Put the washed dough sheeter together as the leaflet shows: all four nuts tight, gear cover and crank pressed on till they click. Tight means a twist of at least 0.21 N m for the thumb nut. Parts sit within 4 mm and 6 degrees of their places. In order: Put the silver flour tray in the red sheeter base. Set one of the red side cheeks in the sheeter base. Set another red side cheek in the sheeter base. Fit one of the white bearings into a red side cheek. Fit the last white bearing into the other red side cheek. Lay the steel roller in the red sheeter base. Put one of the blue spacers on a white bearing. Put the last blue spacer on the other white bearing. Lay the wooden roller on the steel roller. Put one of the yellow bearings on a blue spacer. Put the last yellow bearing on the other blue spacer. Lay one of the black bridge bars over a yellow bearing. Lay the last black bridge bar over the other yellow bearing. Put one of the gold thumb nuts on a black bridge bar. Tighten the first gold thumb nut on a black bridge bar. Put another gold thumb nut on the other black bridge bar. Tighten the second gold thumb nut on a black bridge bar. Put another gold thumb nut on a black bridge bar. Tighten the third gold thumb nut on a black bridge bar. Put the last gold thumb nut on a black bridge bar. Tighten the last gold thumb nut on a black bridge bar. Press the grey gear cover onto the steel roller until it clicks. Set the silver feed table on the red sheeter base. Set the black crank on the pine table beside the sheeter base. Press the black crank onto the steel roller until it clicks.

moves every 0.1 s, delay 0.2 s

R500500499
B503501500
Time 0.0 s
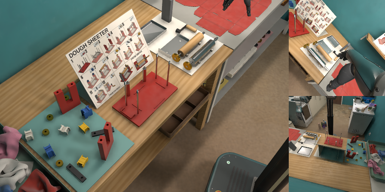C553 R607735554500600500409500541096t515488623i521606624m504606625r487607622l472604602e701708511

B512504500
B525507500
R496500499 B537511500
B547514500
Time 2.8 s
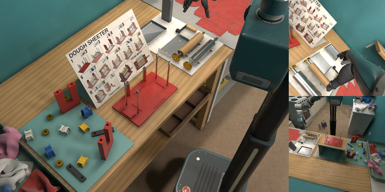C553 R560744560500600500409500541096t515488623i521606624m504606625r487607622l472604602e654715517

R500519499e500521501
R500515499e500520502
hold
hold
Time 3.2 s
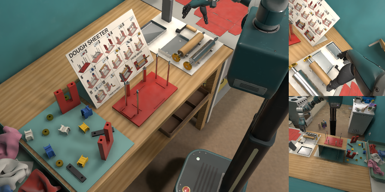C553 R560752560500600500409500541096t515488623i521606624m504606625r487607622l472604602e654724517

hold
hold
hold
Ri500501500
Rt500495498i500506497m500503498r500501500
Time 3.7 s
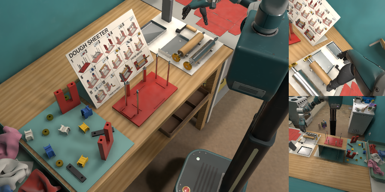C553 R560754560500600500409500541096t515488623i521606624m504606625r487607622l472604602e654726517

Rt497487494i500513493m500510494r500506497l500503498
Rt500481489i500520488m500516490r500511493l500507495
Rt501482487i500520486m500516489r500519487l498515488
Rt499489490m500511492r500514489l498516486
Rt499494493i500508491m500509492
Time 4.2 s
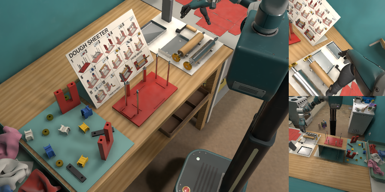C553 R560754560500600500409500541096t514472615i521619618m504619617r487615617l472608600e654726517

Rt500498496i500503495r500506494
Rt502499498i500501498m500503497r500505496l499504495
R498500500t501500500
R492501503500502500500
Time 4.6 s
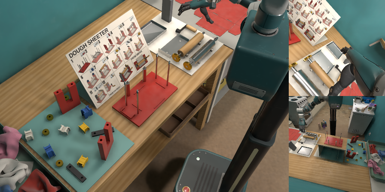C553 R560754560500600500409500541096t514464606i521630607m504629609r487627607l470622587e654726517

R484503507500503500500m500500501l500501499
R476505511500505500500i500499501m500499501r500499501
R470507514500506500500t500501500m501500500l500499501
R464508517501508500500t500504503i500498502m500499501
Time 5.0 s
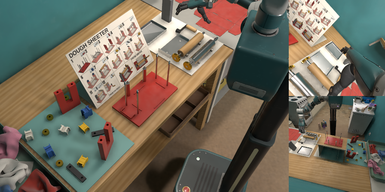C553 R556755562500600499410501543096t515464606i521630607m504630608r487631604l469625584e652726520

R461508519501508500500t500501501i500499500m500500501r500498502
R460508520501509500500t500503503i500498502m500498501
R461508520500509501500t500500501i500499501m500498502l501499501
R461510519500509501500t500501501i500498501m500498501
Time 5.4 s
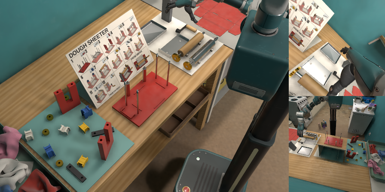C553 R543758568501600499414501551096t515466608i521628609m504630609r487629606l469623585e640726529

R462512518501508501500t500499499i500499501l500501499
R463517517501507501500t500501500i500499501r500499501l500499501
R466522516501505501500t500499500i500501500l500501500
R470526515t500501501i500499500r500498502l501498502
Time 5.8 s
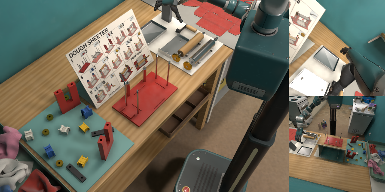C553 R526763577501600499422501562096t515466609i521626610m504627611r487628607l470624585e624729535

R474528514t500506504i500496502m500498501r500498502l501498503
R475532513t500502503i500498502m500497503
R475535512500500500500t500504502i500499501m500499500r500498501l500500501
R477533510t500497498i500501499m500501500
